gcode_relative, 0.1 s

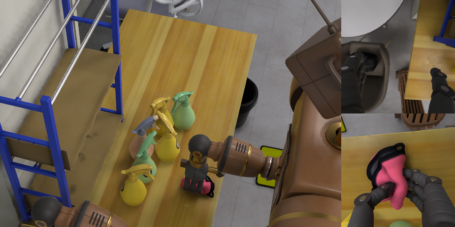R 392 -217 31, 0 0 -100, 0 100 0, 12, tips 0 -13 143, 23 13 145, 0 17 147, -23 12 145. L 699 237 222, 0 0 -100, 0 -100 0, 126, tips 0 76 145, 23 -74 147, 0 -74 147, -23 -74 147. Camera 278 818 1640, 13 -63 -76, -97 -25 4

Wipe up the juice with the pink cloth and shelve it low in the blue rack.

T1 G91 G1 X0.8 Y0.4 Z8.9 A0.0 B0.0 C0.0 S0.0
